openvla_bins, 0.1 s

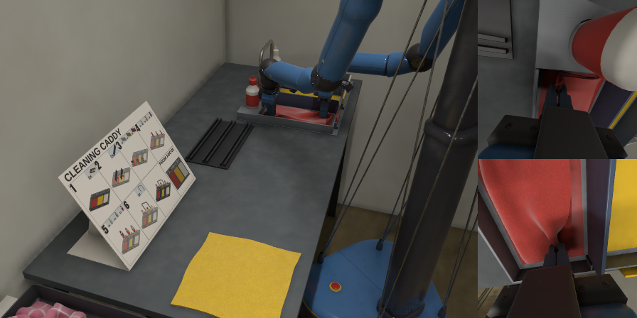R 339 -183 1803, 1 83 56, 32 -53 78, 6. L 131 -182 1804, 8 66 75, 31 -73 61, 8. Base. Camera 1708, 0 -83 -56

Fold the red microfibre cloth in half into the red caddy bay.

128 129 128 128 128 128 18 128 128 128 128 128 128 22 128 128 128
